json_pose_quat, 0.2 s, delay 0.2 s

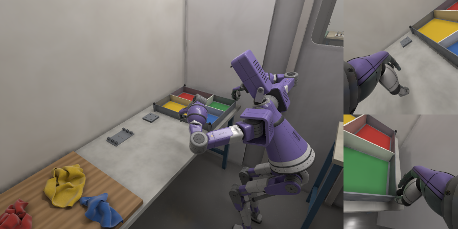R 408 -474 885, 0 0 -100, 90 -43 0, 27, tips 15 26 124, 21 68 126, 4 68 126, -12 68 122. L 516 181 963, 0 0 -100, -100 -1 0, 39, tips 15 -10 124, 15 -84 125, 6 -44 74, -10 -40 66. Base. Camera -117 1202 1760, 50 -69 -52, -82 -58 -2
{"right": {"position": [0.408, -0.474, 0.885], "rotation": [0.001, -0.846, -0.534, 0.001], "gripper": 0.027, "thumb": [0.015, 0.026, 0.124], "index": [0.021, 0.068, 0.126], "middle": [0.004, 0.068, 0.126], "ring": [-0.012, 0.068, 0.122]}, "left": {"position": [0.516, 0.181, 0.963], "rotation": [0.000, 0.709, -0.705, 0.001], "gripper": 0.039, "thumb": [0.015, -0.010, 0.124], "index": [0.015, -0.084, 0.125], "middle": [0.006, -0.044, 0.074], "ring": [-0.010, -0.040, 0.066]}, "base": [0.000, 0.000, 0.000]}

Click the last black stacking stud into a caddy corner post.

{"right": {"position": [0.408, -0.474, 0.886], "gripper": 0.017, "thumb": [0.015, 0.030, 0.125], "index": [0.021, 0.063, 0.126], "middle": [0.004, 0.062, 0.126], "ring": [-0.012, 0.063, 0.122]}, "left": {"thumb": [0.015, -0.009, 0.124], "index": [0.015, -0.083, 0.125]}}
